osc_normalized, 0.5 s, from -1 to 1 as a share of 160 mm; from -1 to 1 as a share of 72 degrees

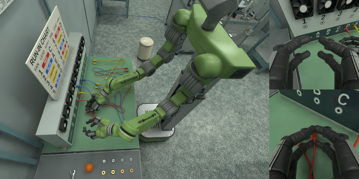R 667 162 37, 66 48 -58, 59 -80 0, 0, tips 18 -3 146, 18 6 147, -18 8 146, -18 -7 146. L 620 349 217, 78 -28 -56, -34 -94 0, 15, tips 18 16 146, 18 -16 147, -18 -16 147, -18 16 146. Base. Camera 473 593 941, -13 -55 -82, -99 7 11

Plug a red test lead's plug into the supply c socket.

[0.051, -0.038, 0.137, -0.009, 0.013, -0.304, 1.00, 0.000, 0.000, 0.000, 0.000, 0.000, 0.000, 0.000, 0.000, 0.000, 0.000, 0.000, 0.000, 0.000, 0.000, 0.000, 0.000, 0.000, 0.000, 0.76, 0.000, 0.000, 0.000, 0.000, 0.000, 0.000, 0.000, 0.000, 0.000, 0.000, 0.000, 0.000, 0.000, 0.000, 0.000]
